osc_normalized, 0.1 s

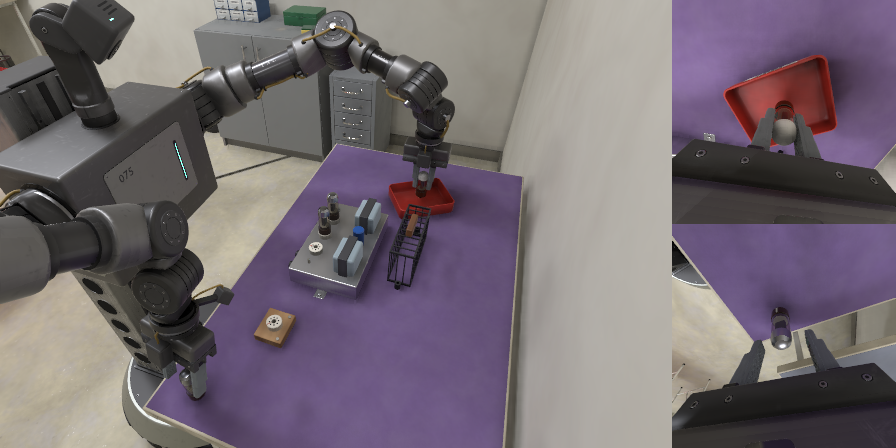R 362 -296 78, -4 -24 -97, 99 -17 0, 57. L 632 374 67, 0 0 -100, 100 -3 0, 26. Camera 722 -500 700, -27 69 -67, 94 34 -3

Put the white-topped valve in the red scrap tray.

[0.003, 0.005, -0.045, 0.000, 0.000, 0.000, -0.04, 0.002, 0.003, -0.025, 0.000, 0.000, 0.000, 1.00]
